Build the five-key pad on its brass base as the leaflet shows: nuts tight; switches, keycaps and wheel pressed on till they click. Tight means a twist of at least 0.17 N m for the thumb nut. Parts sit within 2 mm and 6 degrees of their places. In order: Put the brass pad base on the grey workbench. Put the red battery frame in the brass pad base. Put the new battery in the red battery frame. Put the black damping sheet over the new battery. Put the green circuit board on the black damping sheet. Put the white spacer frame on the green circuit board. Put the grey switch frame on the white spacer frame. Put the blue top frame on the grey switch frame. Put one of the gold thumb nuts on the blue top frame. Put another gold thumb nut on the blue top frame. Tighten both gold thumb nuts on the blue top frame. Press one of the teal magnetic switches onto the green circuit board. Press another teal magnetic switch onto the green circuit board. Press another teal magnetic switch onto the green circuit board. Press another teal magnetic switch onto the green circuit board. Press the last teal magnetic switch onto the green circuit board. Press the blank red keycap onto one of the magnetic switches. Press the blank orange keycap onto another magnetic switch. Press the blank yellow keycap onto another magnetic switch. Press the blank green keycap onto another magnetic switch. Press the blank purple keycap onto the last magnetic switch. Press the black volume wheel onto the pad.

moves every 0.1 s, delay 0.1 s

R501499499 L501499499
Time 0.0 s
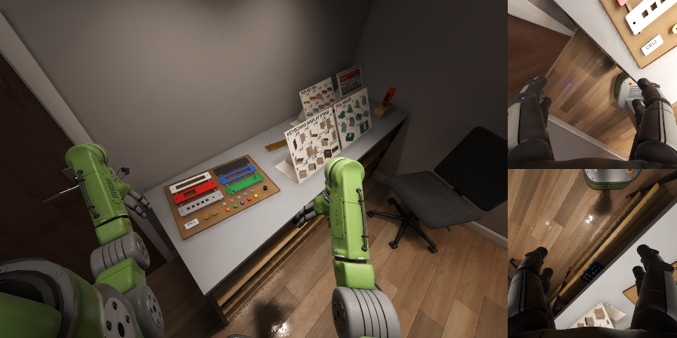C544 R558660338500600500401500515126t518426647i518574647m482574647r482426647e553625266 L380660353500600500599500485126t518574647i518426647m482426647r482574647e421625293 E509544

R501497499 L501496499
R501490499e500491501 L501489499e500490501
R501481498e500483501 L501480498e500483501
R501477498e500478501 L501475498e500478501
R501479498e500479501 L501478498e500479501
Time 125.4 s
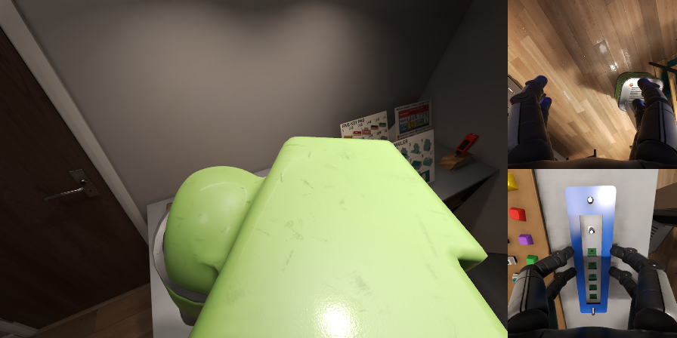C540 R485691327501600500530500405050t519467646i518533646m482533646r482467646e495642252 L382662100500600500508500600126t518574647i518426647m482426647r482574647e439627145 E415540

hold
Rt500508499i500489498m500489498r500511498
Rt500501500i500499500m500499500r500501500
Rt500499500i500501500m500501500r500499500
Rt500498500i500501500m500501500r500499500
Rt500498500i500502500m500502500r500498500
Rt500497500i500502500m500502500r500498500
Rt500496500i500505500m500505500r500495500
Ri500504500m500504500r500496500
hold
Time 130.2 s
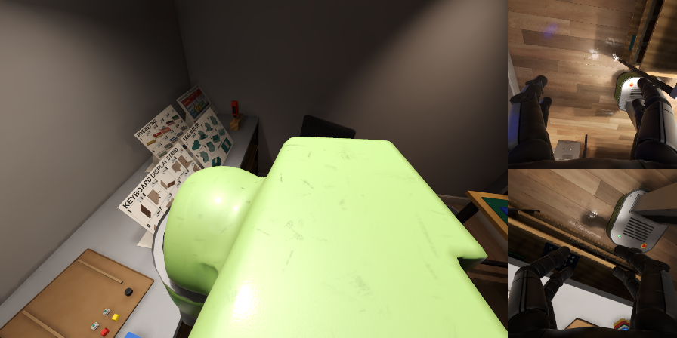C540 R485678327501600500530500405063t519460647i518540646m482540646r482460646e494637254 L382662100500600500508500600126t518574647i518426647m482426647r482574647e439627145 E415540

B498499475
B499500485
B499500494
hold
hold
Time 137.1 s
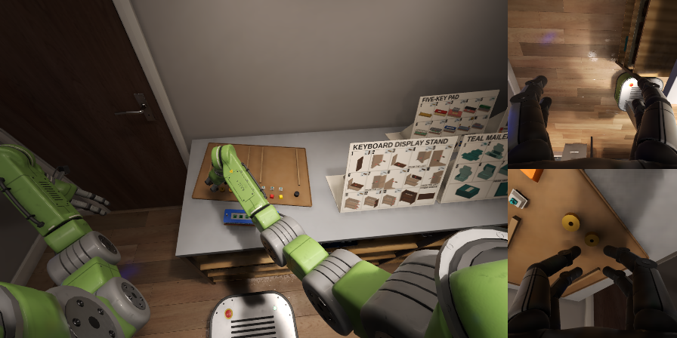C553 R460684366477594525427500432032t519476647i518524647m482524647r482476647e519633287 L353657320500600500600500510126t518574647i518426647m482426647r482574647e407622272 E494552

R502512499
R501513499
R501509499
R501507499
R501506499
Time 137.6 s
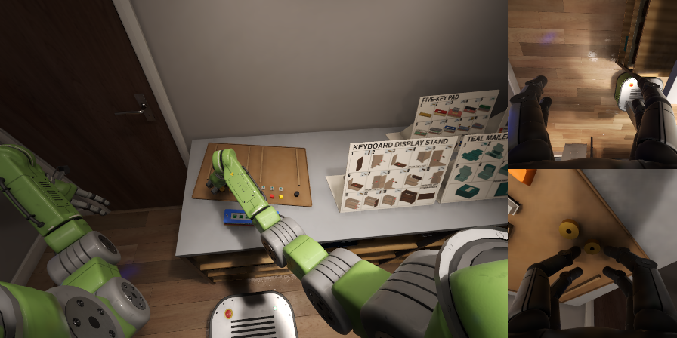C553 R461689366477594525427500432032t519476647i518524647m482524647r482476647e519634286 L353657320500600500600500510126t518574647i518426647m482426647r482574647e407622272 E494552

hold
R501500499
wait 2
Rt500505500i500495500m500494500r500505500
hold
Rt500505500r500505500
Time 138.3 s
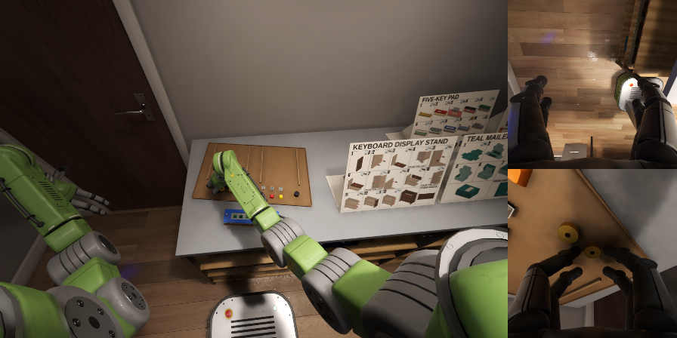C553 R461691366477594525427500432031t519477647i518524647m482523647r482476647e519635287 L353657320500600500600500510126t518574647i518426647m482426647r482574647e407622272 E494552

Rt500505500i500494500m500495500r500505500
Ri500494500r500504500
Rt500501500i500498500m500498500r500501500
Rt500508497i500485495m500487495r500512496
R501499500t500515493i500476489m500478489r500521490
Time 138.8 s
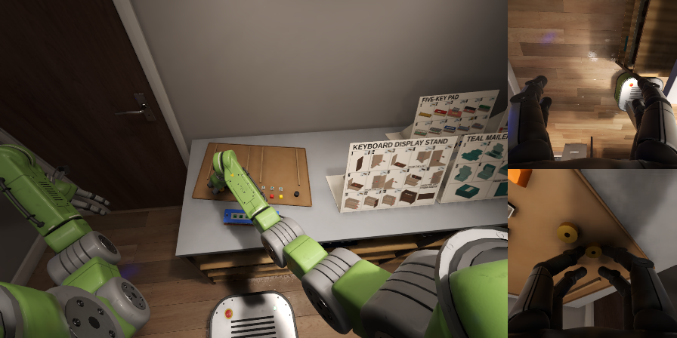C553 R461691366476594525427499432023t519483647i518521648m482516647r482483647e519635287 L353657320500600500600500510126t518574647i518426647m482426647r482574647e407622272 E494552

R501496500i500476489m500480490
R501489499t500513495i500481493m500491496r500509496
R501481497501499500500t500507498i500490497m500501501r500500501
R504477487501493500500t500506498i500493498m500503502r500497502
R508477471500482500500i500492498m500502501r500498501
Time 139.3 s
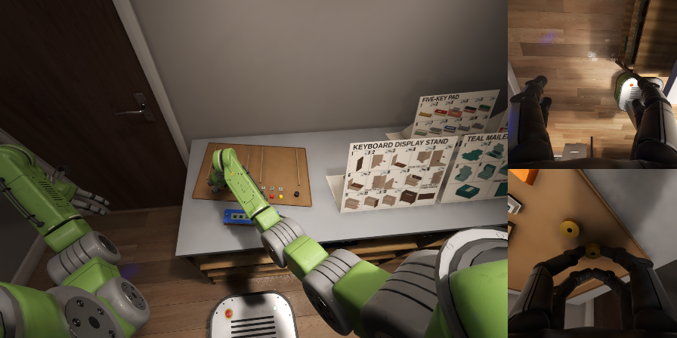C553 R461687366476594525427500432019t519484646i518519646m482505642r482493643e519634286 L353657320500600500600500510126t518574647i518426647m482426647r482574647e407622272 E494552

R512481457499473500500t500506498i500493498m500502501r500498501
R513484448499468500500i500492498m500501501r500499500
R513487446500466500500t500507498i500491497m500500501r500501500
R512489448500467500500i500490497m500499500
R510495458499473499500m500498499
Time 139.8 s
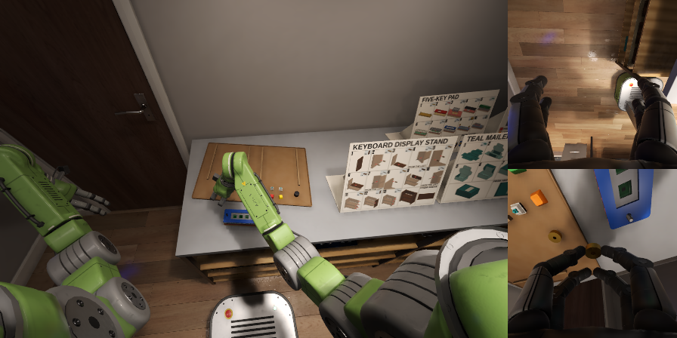C553 R466677343467594512467501406020t519484647i518520647m482508644r482491644e528640274 L353657320500600500600500510126t518574647i518426647m482426647r482574647e407622272 E494552

R507503472499482499500t500506498i500491497m500499499r500499500
R504506485499490500500t500505498i500493498m500502500r500497500
R502504493t500504498i500494498m500504501r500496501
R501500498499499500500t500503499i500495499r500496502
Rt500504499i500494499m500502501r500499501
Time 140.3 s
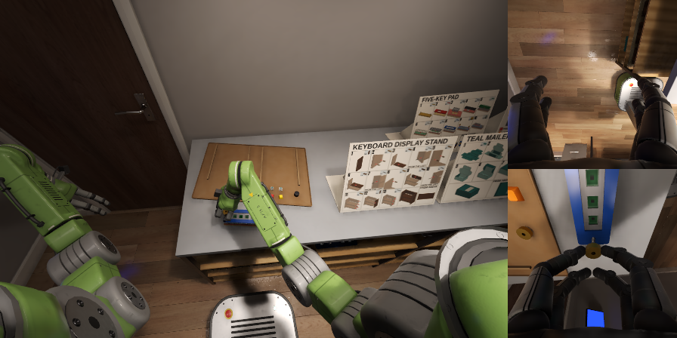C553 R469677330466594502496501400020t519484647i518520647m482508644r482490644e532642268 L353657320500600500600500510126t518574647i518426647m482426647r482574647e407622272 E494552

hold
R501500499i500493498
hold
R500502499
R500504499
R501506499
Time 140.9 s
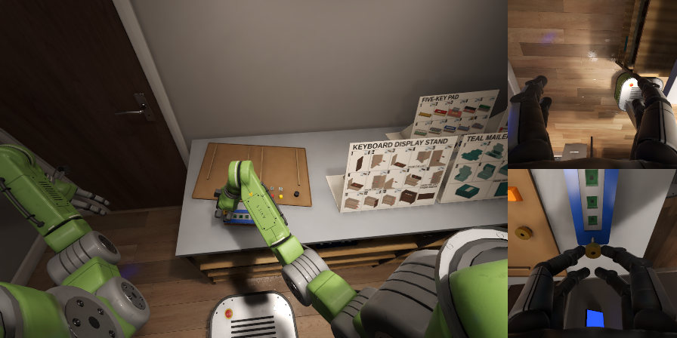C553 R469678330466594501496500400020t519483647i518520647m482511645r482488645e532642268 L353657320500600500600500510126t518574647i518426647m482426647r482574647e407622272 E494552

R502506499i500495498r500499500
R502506499t500504498m500501500
R501506499t500503499i500496499r500498501
R500504499i500495499
R500501499t500505499i500494499m500499500r500501500
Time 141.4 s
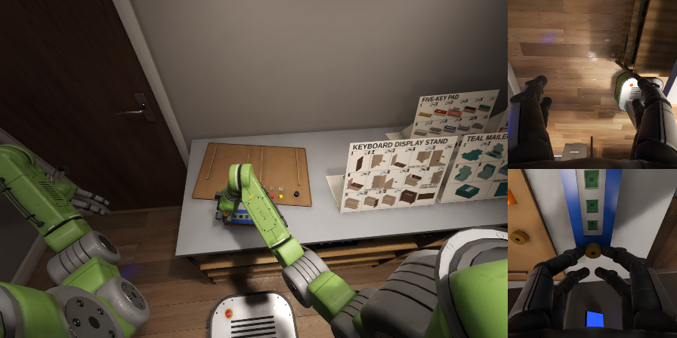C553 R469681330466594501496500400021t519483647i518520647m482511645r482487645e532643267 L353657320500600500600500510126t518574647i518426647m482426647r482574647e407622272 E494552

Rt500505498i500493498r500502499
Rt500506498m500497500r500503499
Ri500493498r500502499
Rt500503499i500496499m500499500r500501500
Rt500500501i500500501m500501500r500499500
Rt500499500i500501500m500503500r500497501
Rt500498500i500502500m500504500r500496501
Rt500498499i500502499m500504500r500496500
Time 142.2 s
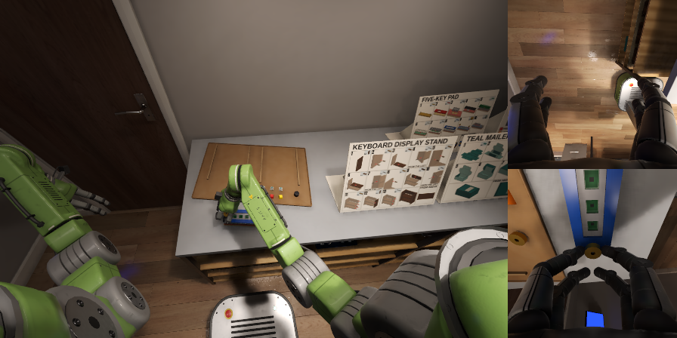C553 R469682330466594501496500400022t519482648i518520647m482510645r482488645e532643267 L353657320500600500600500510126t518574647i518426647m482426647r482574647e407622272 E494552

Rt500497500i500503500m500504500r500496500
Rt500494500i500505500m500510501r500492501
Rt500495500i500503500r500492501
Rt500497500i500501500m500508502r500493501
Rm500504501
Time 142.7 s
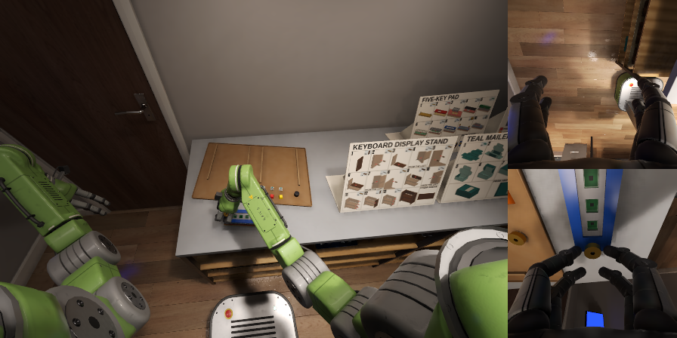C553 R469682330466594501496500400033t519476647i518525647m482519646r482480646e533643267 L353657320500600500600500510126t518574647i518426647m482426647r482574647e407622272 E494552

hold
Rm500502500
R501494500m500501500
R501483501500499500500
R502481510500491498500
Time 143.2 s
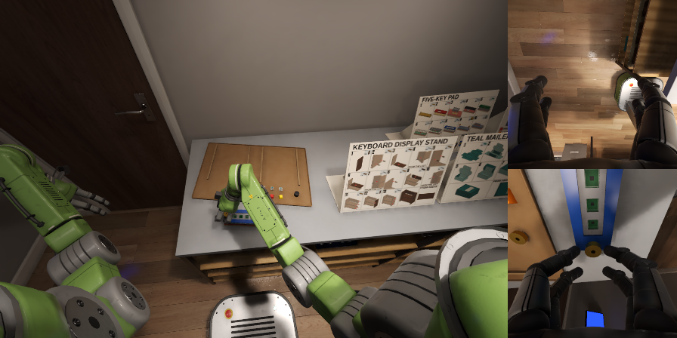C553 R469680330466594501496500400033t519476647i518524647m482524647r482477647e532642267 L353657320500600500600500510126t518574647i518426647m482426647r482574647e407622272 E494552

R503489527500480495500
R503499540501471494500
R502506545502467493500
R503510544503467493500
R503510541504469494500
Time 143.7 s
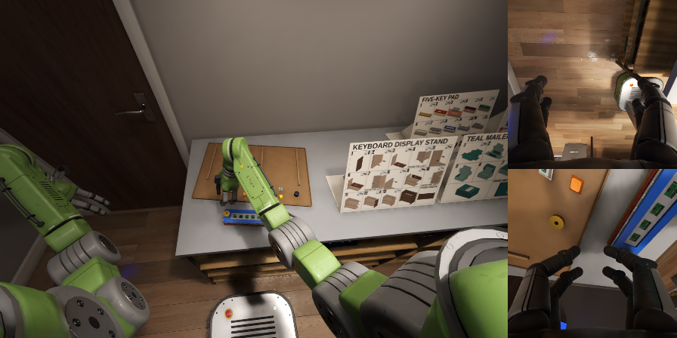C553 R470678347478597489541499409033t519476647i518524647m482524647r482477647e524631285 L353657320500600500600500510126t518574647i518426647m482426647r482574647e407622272 E494552

R503511532504475495500
R502513519504485497500
R502511508503493499500
R502506502
hold
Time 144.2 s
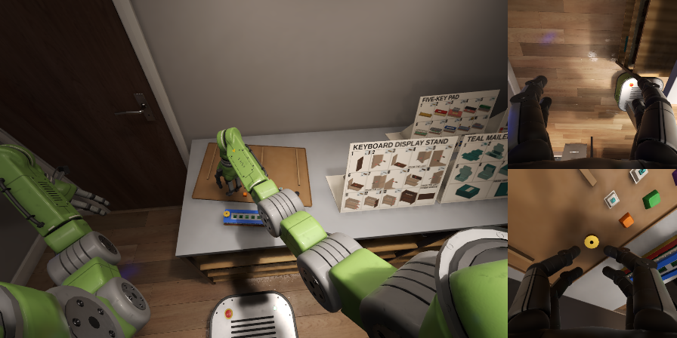C553 R471684360488598487568499427033t519476647i518524647m482524647r482477647e517620300 L353657320500600500600500510126t518574647i518426647m482426647r482574647e407622272 E494552

hold
hold
R500506498
R500512498
R501512498
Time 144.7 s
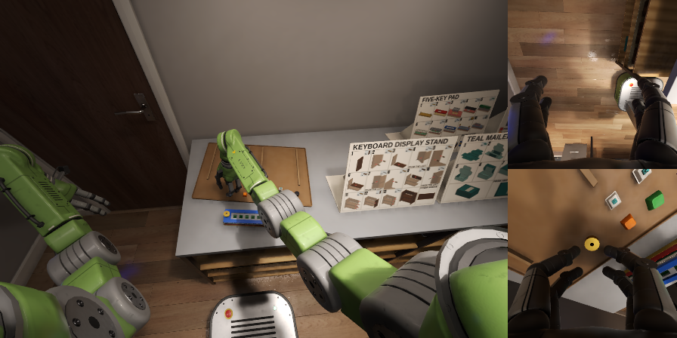C553 R470687360488598488568499427033t519476647i518524647m482524647r482477647e517620300 L353657320500600500600500510126t518574647i518426647m482426647r482574647e407622272 E494552

R501510499
R501508499
R501506499
R501502499
hold
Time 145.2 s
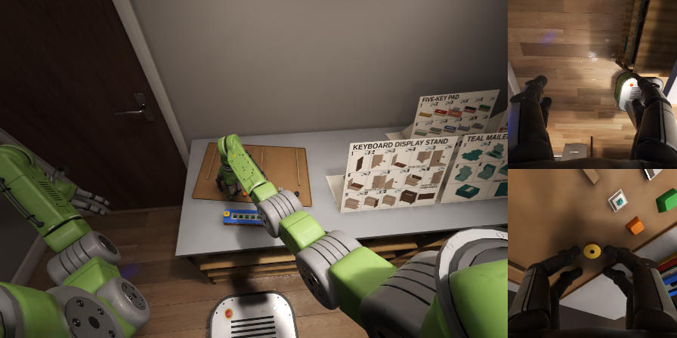C553 R470692360487598488568500426033t519476647i518524647m482524647r482477647e516621300 L353657320500600500600500510126t518574647i518426647m482426647r482574647e407622272 E494552

hold
Rt500506500i500494500m500495500r500505500
hold
Rt500506500m500495500r500505500
R501500499t500505500i500494500m500495500r500505500
Rt500506498i500492497m500493498r500507498
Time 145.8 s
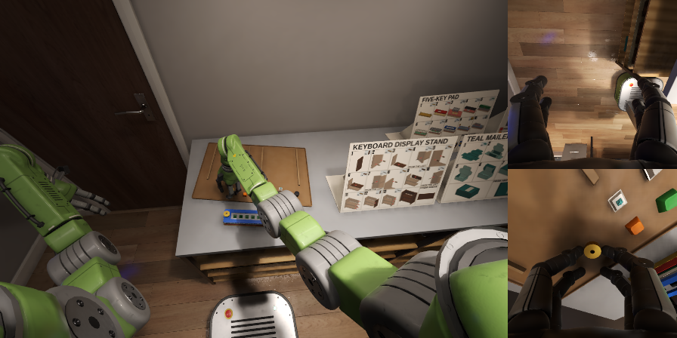C553 R470692360488599488568500426024t519481647i518521647m482519647r482481647e516621300 L353657320500600500600500510126t518574647i518426647m482426647r482574647e407622272 E494552

Rt500514494i500479491m500481492r500519492
Rt500515493i500476489m500480491r500520491
R501498499t500512495i500481493m500488495r500511495
R502494499t500512495i500481493
R503487498t499508497i500487496m500500501r500499500
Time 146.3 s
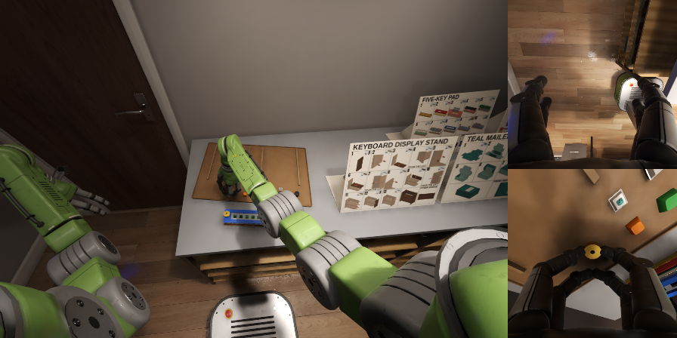C553 R470691359488598488568500426019t519484646i518518646m482506642r482494642e516621300 L353657320500600500600500510126t518574647i518426647m482426647r482574647e407622272 E494552

R504480496500501501500t499504498i500492498m500505502r500495502
R514478489500506500500t499505498i500491497m500504501
R531481478500514500500r500498501
R544486469499521500500t500509497i500487496m500497499r500503499
R551489464499524500500t500512495i500482493m500491496r500509496
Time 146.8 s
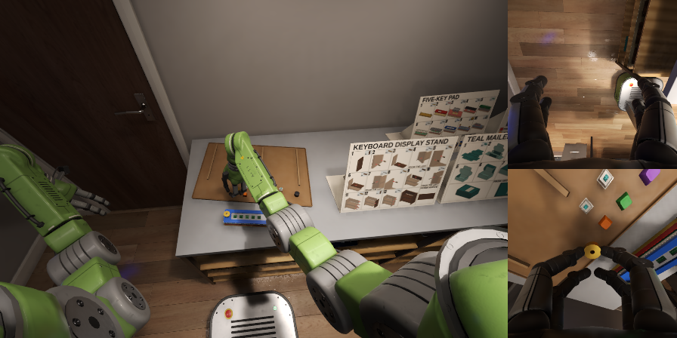C553 R480682353485598491556501417020t518483646i518519646m482510644r482490644e523626292 L353657320500600500600500510126t518574647i518426647m482426647r482574647e408622272 E494552

R552490462499525500500t500515494i500479491m500488494r500512494
R552491462499526499500t500516493i500477490m500489494r500511494
R550491463498525499500t500517493i500476490m500489495r500511495
R547492466498523499500t500518493i500475490m500488495r500512495
R539497472498519499500r500511495
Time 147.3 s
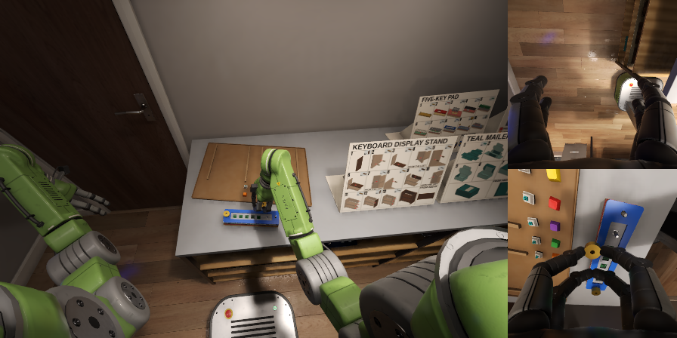C553 R506676334482598499513502401018t518484646i518518646m482506642r482494642e540638267 L353657320500600500600500510126t518574647i518426647m482426647r482574647e407622272 E494552

R527505481498513499500t500516493i499476490m500489495
R515508490499506499500t500514494i499478491m500492496r500508496
R506505496499502499500t500510496i499484494m500497499r500503499
Rt500505499i499491497m500504502r500496502
R501500499t500503499i499493498m500506502r500494502
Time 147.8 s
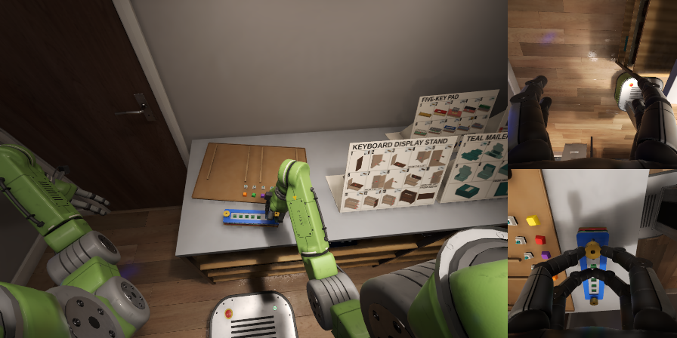C553 R516678328483599501496500400019t518484646i518518647m482506643r482494642e545640256 L353657320500600500600500510126t518574647i518426647m482426647r482574647e407622272 E494552

Ri499494498r500495502
Ri499495498m500504501r500496501
Rt501505498i499494498
Rt501506498i499492498m500499500r500501500
R501500499t500507498i499490497m500497499r500503499
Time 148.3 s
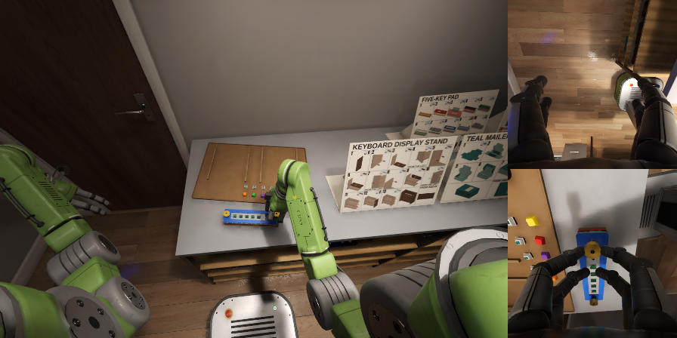C553 R516678328483599501496500400020t519483647i518519647m482512644r482488644e545640256 L353657320500600500600500510126t518574647i518426647m482426647r482574647e407622272 E494552

R501503499i499489497r500504499
R501505498i499490496
R501506499i499490497r500501500
R501506499t500506498i499492498m500501501r500499501
R501506499t500505498i499493498m500502501r500497501
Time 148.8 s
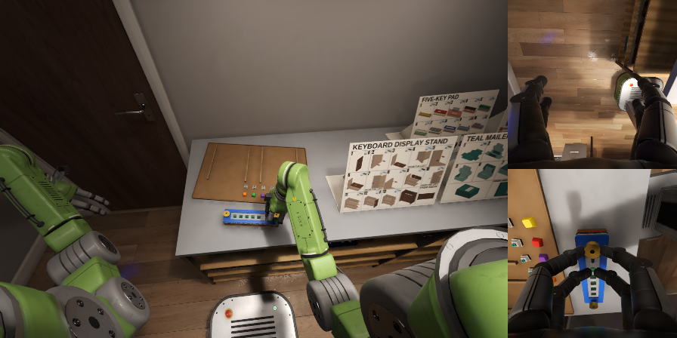C553 R516680328483599500496500400019t518483647i518518647m482509644r482491644e545641256 L353657320500600500600500510126t518574647i518426647m482426647r482574647e407622272 E494552

R501506499i498493498
Ri498494498m500502501r500497501
Ri498494498
Ri498494498r500499500
R501500499i498494498
Rt500504499i499495499 L504499499500502500500t500497500i500503500m500503500r500497500
Rt500501500i500498500 L515501500500509500500t500492500i500509500m500509500r500491500
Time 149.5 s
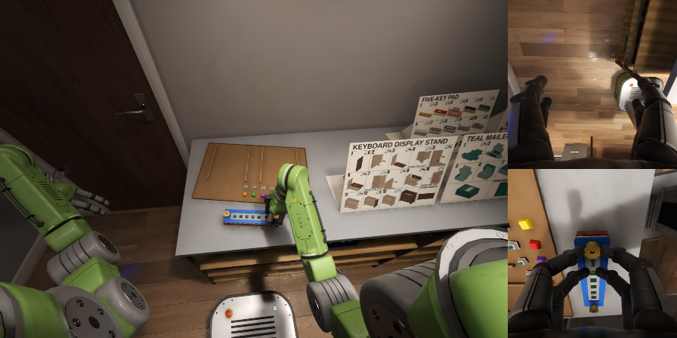C553 R516682328483599501497500400020t518483647i518519647m482511645r482488645e545642255 L353657320500600500600500510126t518574647i518426647m482426647r482574647e407622272 E494552

Rt500499500i500501500 L529503502500519500500t500488500i500512500m500512500r500488500
R501500499500500501500t500499500i500501500m500502500r500498501 L545506504500529500500t500489500i500511500m500511500r500489500
R501498499500499501500t500498500i500502500m500503500r500497501 L556507506500537500500t500492500i500511500m500511500r500489500
R502489500500494500500t500498500i500503500m500503500r500496501 L562508506500541500500t500494500i500511500m500511500r500489500
R501481500501487499500t500495499i500505499m500508500r500493500 L564509506500542499500t500495500i500511500m500511500r500489500
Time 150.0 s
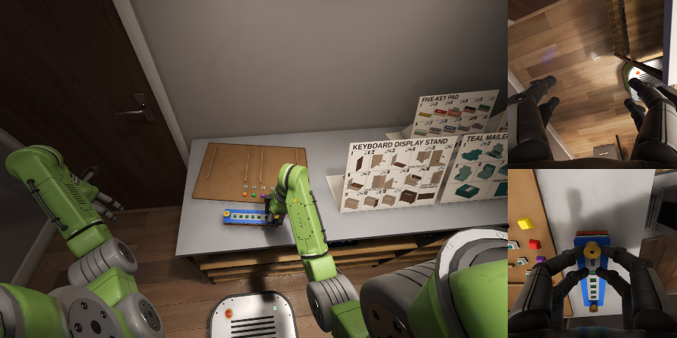C553 R516682327483598500497500400023t518481647i518520647m482513645r482487645e545642255 L371660322499600500595501469104t518560647i518440647m482440647r482560647e419626268 E494552

R501484501501473498500i500503500m500508501r500492501 L564510506499542499500t500495500i500511500m500511500r500489500
R501492501501460497500t500497500m500508501 L563510506499542499500t500493500i500511500m500511500r500489500
R500497502501454497500r500496501 L563510507500543499500t500492500i500511500m500511500r500489500
R500499502502453497500 L563510507500543499500t500491500i500512500m500512500r500488500
R501501502503453497500r500498500 L564509506500543499500t500491500i500512500m500512500r500488500
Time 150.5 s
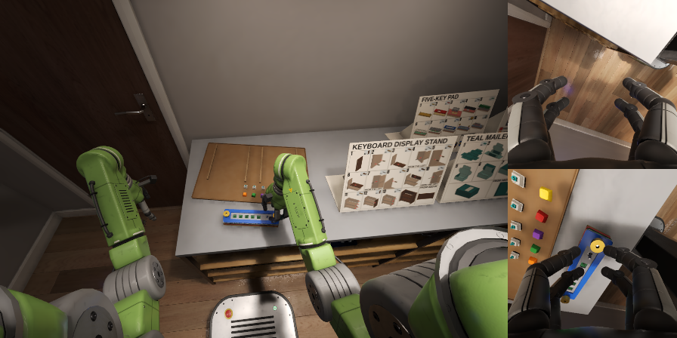C553 R516676328488599493551500414032t518476647i518524647m482522646r482478646e543634260 L404665326499600500544501410078t518550647i518457647m482457647r482543647e437630261 E494552

R501502501503453498500 L564509506499542499500t500491500i500512500m500512500r500488500
R501502501503452499500 L564510506499542499500t500492500i500512500m500512500r500488500
R501502501504452499500 L564510506500542498500t500489500i500505500m500505500r500495500
R501503501504453500500 L564509506500543498500t500488500i500506500m500506500r500494500
R501503500504454501500 L562509506500542499500t500488500
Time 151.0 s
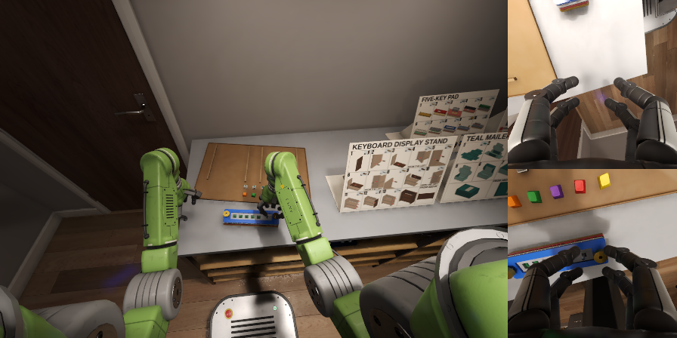C553 R517678330499600493599500487032t518476647i518524647m482523646r482477646e541628262 L439671330499600500466499406048t518537647i518473647m482473647r482527647e447632257 E494552

R501502500504455501500 L560509506500540499500t500497499i500507498m500507498r500492498
R501502501503459501500 L554509505500536499500t500489497i500519494m500519494r500481494
R501502501502468501500 L538512503501525499500t500497499i500503499m500503499r500497499
R501501500502479501500 L521515502501514499500t500489498i500510497m500510497r500490497
R500500499501489501500 L509510501500506499500t500502501i500490503m500490503r500510503
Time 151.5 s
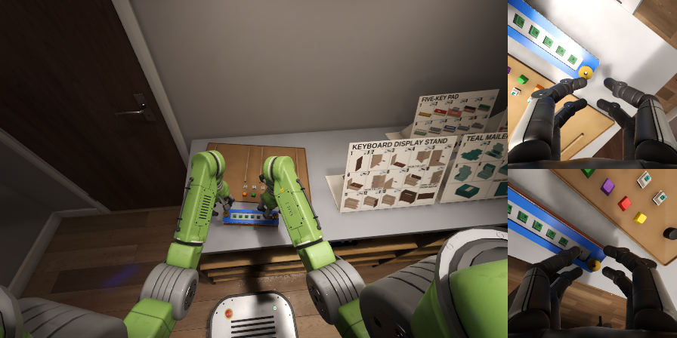C553 R517679331501600499580500560032t518476647i518524647m482523646r482476646e542626259 L467676333499600500415499447020t518522645i518486644m482486644r482513644e453633260 E494552

L503503499500502499500
hold
L499499499
hold
hold
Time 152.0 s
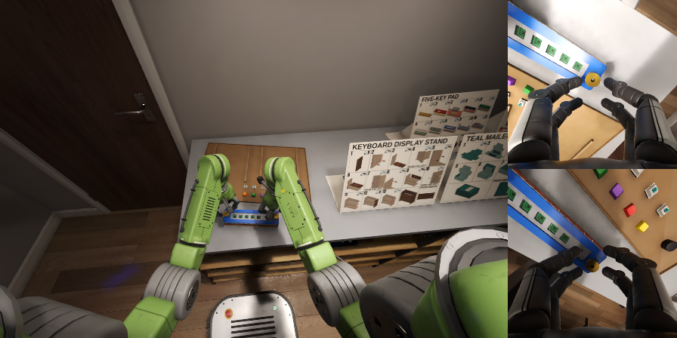C553 R517679331500600500574500567032t518476647i518524647m482523646r482476646e542626258 L470679333500600500412500452031t518524646i518477646m482477646r482523646e454634260 E494552

hold
R499499499 L500499499
Le498475494
Le498475494
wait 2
R500507499t500506500i500494500m500496501r500505501 L500507499t500496500i500505500m500505500r500495500
R500513499r500505501 L500513500t500491500
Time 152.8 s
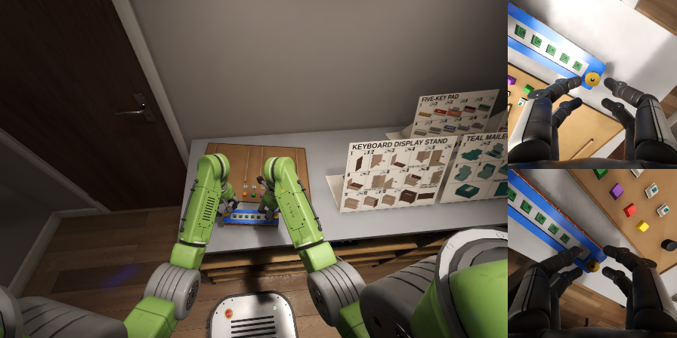C553 R517679331500600500574500567032t518476647i518524647m482523646r482476646e542626258 L470679333500600500412500452031t518524646i518477646m482477646r482523646e454634260 E494552

R500510499t500506499i500494499m500496500r500505500 L500510500t500496500
Rt500505500i500494500m500494500r500506500 Lt500496500i500505500m500505500r500495500
Rt500504499i500494498m500494498r500506498 Lt500499500i500501500m500501500r500499500
R500499499501501500500t500511496i500484493m500483493r500517493 L500499499501501500500t500489496i500515494m500514494r500486494
R501499500501507500500t500518491i500474486m500471486r500528485 L501499499501507500500t500479491i500528486m500527487r500473487
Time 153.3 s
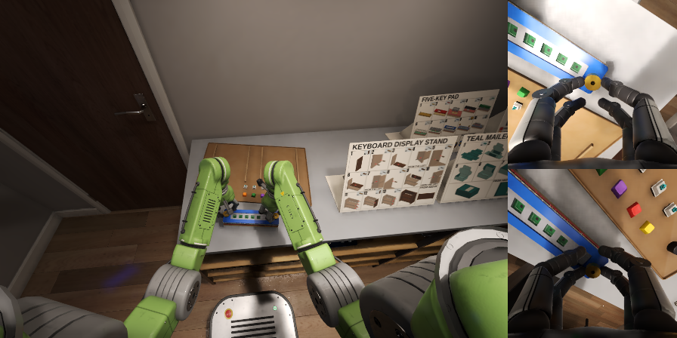C553 R517683330500600499574500567015t518484647i518516647m482519647r482482647e542628258 L470683333500600500412500452021t518519647i518481647m482483646r482517646e454636259 E494552

R502499501500516500500m500471486r500528486 L502499500500516500500t500473486i500536479m500534480r500466480
R504499502500532500500t500508496i500488494m500474488r500525488 L505499501500532500500t500475487m500523486r500477486
R507499502500546500500t500505498i500492497m500477490r500522490 L508499500500547500500t500475487i500536480m500522487r500478487
R508498501500553500500t500504498i500494498m500479491r500521491 L509499499500553500500t500476488i500534482m500521488r500479488
R508499499500555500500t500503498i500495498m500480492r500519492 L509499497500555500500m500521489
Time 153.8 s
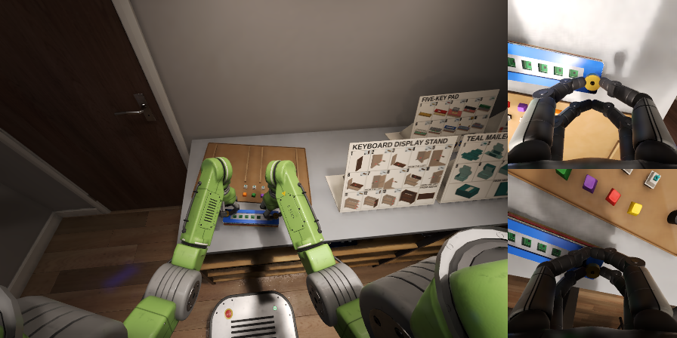C553 R519683331500600500596500528000t518493643i518504641m482517646r482484646e543630258 L472683334500600500400500497017t519516646i518483645m482495641r482505641e455635260 E494552

R509499497500555500500t500503498i500496498m500482492r500518492 L508499495500555500500t500476489i500533483m500520489r500480489
R508499496500554500500t500502499i500497499m500483493r500517493 L507499494500555500500t500477489
R507499494500554499500t500503499 L506499492499555500500i500532484m500519489r500481489
R506499493499555499500t500504498i500495498m500481492r500519492 L504499491500555500500t499479490i500530485m500518490r500482490
R505499492499555500500r500520491 L503499491500555499500t499479491i500529486m500517491r500483491e499491493
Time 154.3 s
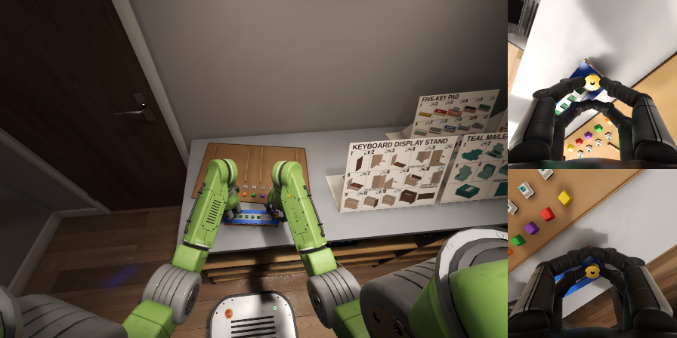C553 R523683330500600500573500432000t518491643i518504642m482517646r482483646e544634257 L475683332500600500446500584017t519516646i518484646m482495642r482505642e455631258 E494552

R503499491500555500500r500519492 L501499490500555500500t499480491m500516491r500484491e498490492
R501499491500554500500i500496498m500482493 L499499490500555500500i500528487m500515492r500484492e498491492
R500499490500554500500 L498499491500555500500r500485492e498492493
R498499491500554500500 L496499492500555500500t500481492i500527488m500514493r500486493e498492493
R496499491499554500500 L495499493500551500500i500526488e498491494
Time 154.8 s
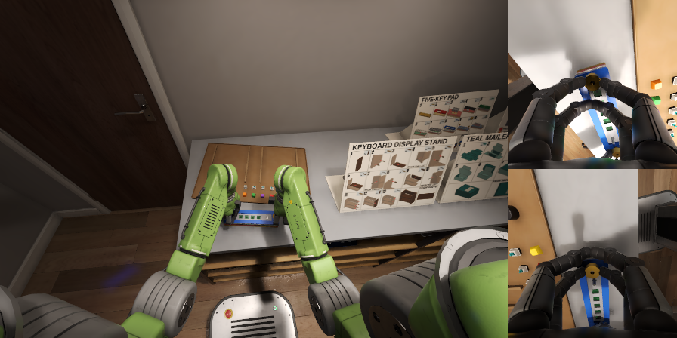C553 R524684326500600501479500402000t518492643i518504642m482517646r482483646e545639253 L476683327500600500546500589017t518516646i518483646m482495642r482505642e454627253 E494552

R495499492499555500500i500495498e500503501 L497499495500532500500t500482492m500513493r500487493e499495497
R494499493500555500500 Lt500483493m500513494
R493499495500554500500 L500500499500502500500i500525489m500512494r500488494
R492499496500554501500 Li500524489
R492499498500555501500i500496498 Lt500484493m500511494r500489494
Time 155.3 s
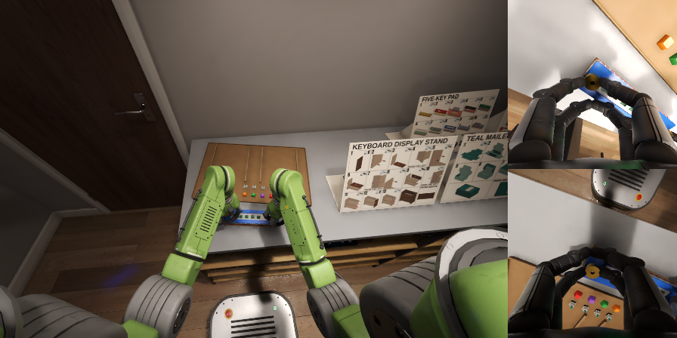C553 R521683323501600500405501468000t518492643i518504642m482517646r482483646e544643253 L474683326500600500583500556017t518516646i518483646m482494642r482505642e453624251 E494552

R492499500500551500500e498502505 Li500523490m500511495r500489495
R495499500500532500500e499498503 L500499499
Re500498501
hold
hold
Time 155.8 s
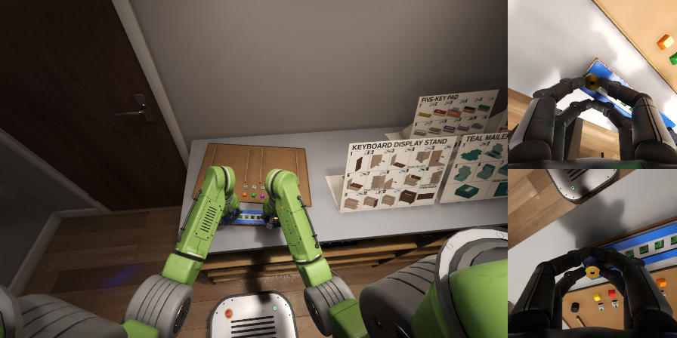C553 R518684323500600500407500536000t518492643i518504641m482517646r482483646e544645254 L474683326500600500583500557017t518516646i518483646m482494643r482505642e453625251 E494552

Rt500502499i500498499m500484493r500517493 Lt500492497i500512496m500505498r500495498
R500499498500499500500t500495501i500506502m500493497r500508497 L500500499500498500500t500501500i500501500m500501500r500499500
R501498498500492500500t500488503i500516505m500503500r500497500 L501500499500492500500i500499500m500499500r500501500
R503498498500483500500t500486503i500519504m500506500r500494500 L502500500500483500500t500501500i500499500m500498500r500502500
R505497499500467500500i500515503m500506500r500493500 L503500503500467500500t500501500i500498500
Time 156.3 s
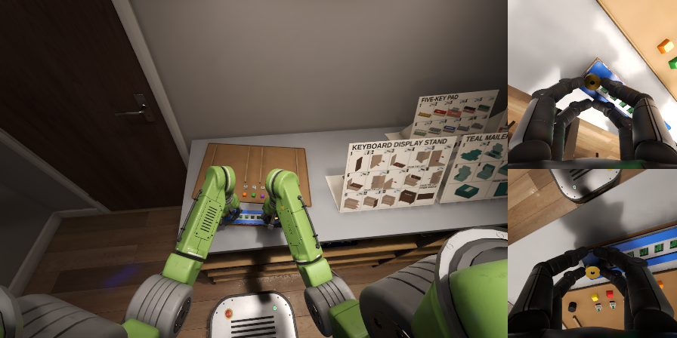C553 R519684323500600500404500528012t518484645i518512645m482519646r482481646e544644254 L475683326500600500577500564021t518518646i518481647m482493643r482507643e453625252 E494552

R507497499500453500500t500495501 L504500505500453500500t500502500i500498500m500497500r500503500
R508497500500447500500r500498501 L503499507500447500500t500505500i500495500m500490502r500511502
R508499502500446500500 L502499507500445500500t500506500m500488503r500513503
R507499504500446500500r500501500 L500499508500445500500t500503500i500498500m500489503r500512503
R506499504501446500500 L498500508500445501500m500492502
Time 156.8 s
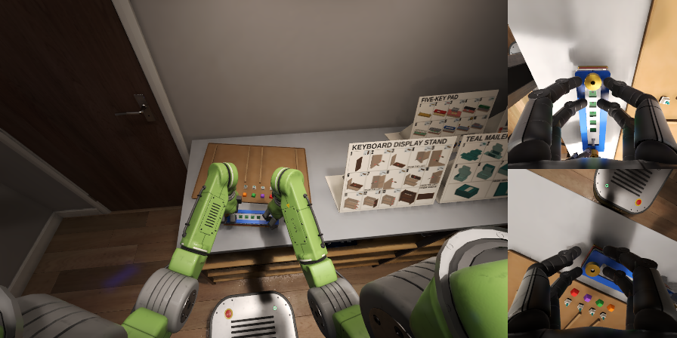C553 R522683324500600499418499442031t518477646i518523646m482524646r482476647e544640253 L476684329500600500497500600032t518524647i518476647m482483645r482517645e454629255 E494552

R505499506501445500500 L497500507500445500500r500504501
R503500506500445500500 L496499506501445500500
R501499507500446500500 L494499504500446500500
R500499507501446500500 L493499503500446500500m500499500r500501500
R498499507501446500500 L492499502500445500500
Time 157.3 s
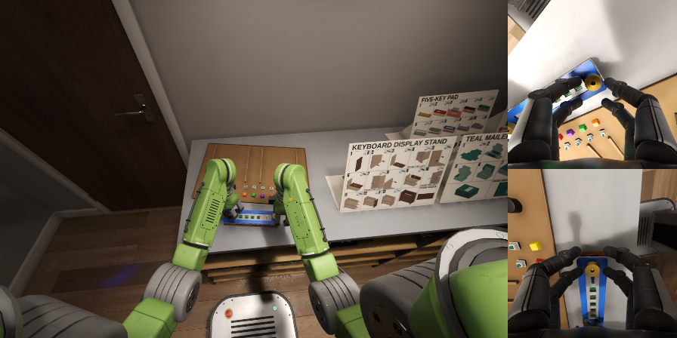C553 R524683328500600499508499400031t518477646i518523646m482524646r482477647e544636255 L474684333500600500413500549031t518524647i518477647m482477647r482523646e455633259 E494552

R497500507501446500500 L492500500500445500500
R495499506501446500500 L492500499500445500500
R494499504501446500500 L492500498500449500500
R493499503500446500500 L495499498500469500500
R492499502500445500500 L498499498500489500500
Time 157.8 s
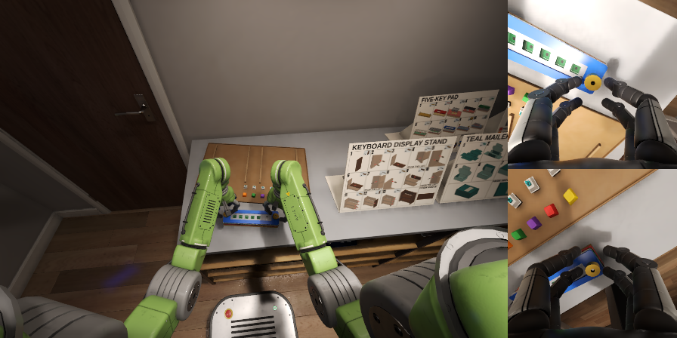C553 R522683331500600500589500454031t518477646i518523646m482524646r482477647e543631257 L470684333500600500410500456031t518524647i518477647m482477647r482523646e454637259 E494552

R492499500500445500500
R492500498500446500500 L500500499
R492502497501446501500
R493503496500449501500
R496502496500469500500e500491498 Le500501501
